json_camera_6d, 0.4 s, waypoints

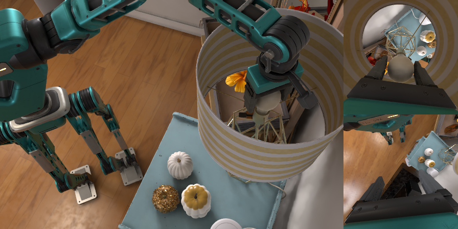R -376 -26 563, 11 44 89, 93 -36 7, 94. L 210 -34 728, 11 44 89, -94 34 -6, 70. Camera 1809, -10 -44 -89
{"right": {"position": [-0.376, -0.026, 0.563], "rotation": [-0.352, -0.823, 0.445, 0.930, -0.362, 0.067], "gripper": 0.094}, "left": {"position": [0.210, -0.034, 0.728], "rotation": [0.331, 0.832, -0.446, -0.938, 0.343, -0.057], "gripper": 0.070}}

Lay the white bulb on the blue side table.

{"right": {"position": [-0.376, -0.026, 0.563], "rotation": [-0.352, -0.823, 0.445, 0.930, -0.362, 0.067], "gripper": 0.094}, "left": {"position": [0.211, -0.034, 0.729], "rotation": [-0.497, 0.801, -0.334, -0.861, -0.408, 0.302], "gripper": 0.070}}
